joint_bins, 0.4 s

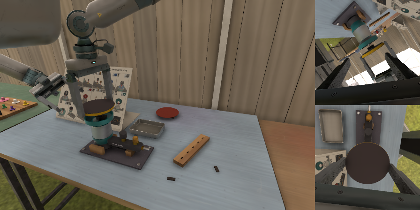R joints 90 -1 -122 130 -112 66 -129, 306 34 187, 0 0 -100, -100 8 0, 123. L joints 32 67 -83 109 156 -49 -152, 315 179 189, -17 -97 -19, 88 -24 42, 103. Torso joints 938. Base. Camera -105 -379 431, 83 36 -42, 39 -92 -2

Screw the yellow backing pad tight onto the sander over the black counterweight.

128 128 127 128 127 128 128 231 128 128 128 128 128 128 128 205 128 128 128 128
